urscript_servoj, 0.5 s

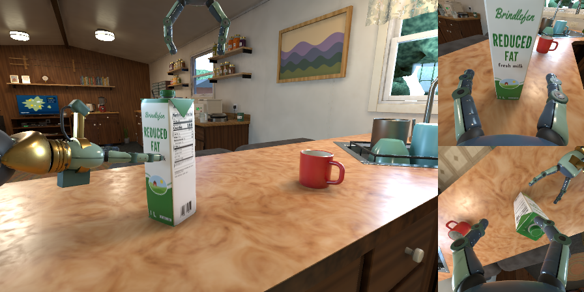R joints 124 44 -102 87 -69 101 159, 418 -195 1211, 0 0 -100, 46 89 0, 56, tips 0 -34 96, 0 33 96. L joints 56 24 -68 94 -121 16 -92, 466 -108 1059, 46 -87 -17, -89 -46 0, 83, tips 0 50 96, 0 -50 96. Torso joints 455. Camera 112 -49 1138, 84 -50 -20, -51 -86 0
servoj([2.1583, 0.7749, -1.7764, 1.5115, -1.1997, 1.7681, 2.7781]) # right
rq_move(84) # right
set_thumb([0.000, -0.034, 0.096]) # right
set_index([0.000, 0.033, 0.096]) # right
servoj([0.9805, 0.4106, -1.1892, 1.6346, -2.1068, 0.2833, -1.6104]) # left
rq_move(0) # left
set_thumb([0.000, 0.050, 0.096]) # left
set_index([0.000, -0.050, 0.096]) # left
set_torso([0.455])

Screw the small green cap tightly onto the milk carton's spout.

servoj([2.2222, 0.8384, -1.8148, 1.6191, -1.1602, 1.7638, 2.8158]) # right
rq_move(83) # right
servoj([0.9686, 0.4829, -1.1598, 1.7307, -2.1122, 0.3156, -1.5799]) # left
